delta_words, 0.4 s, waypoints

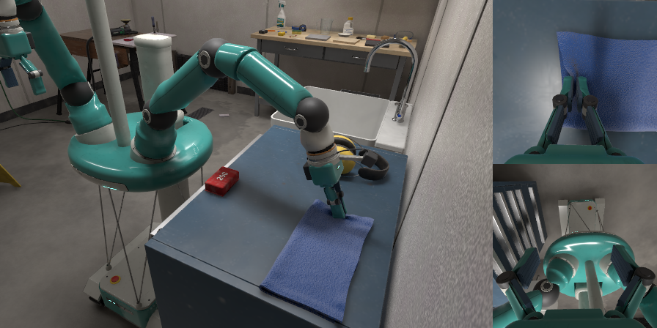R -527 263 739, 0 100 0, -89 0 46, 96. L 221 466 552, 36 91 -20, -48 0 -88, 5. Camera 491, 1 53 85, 100 -2 0

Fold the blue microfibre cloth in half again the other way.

R right 0 L left 2 up 1 near 4 tipaway 0 open 2
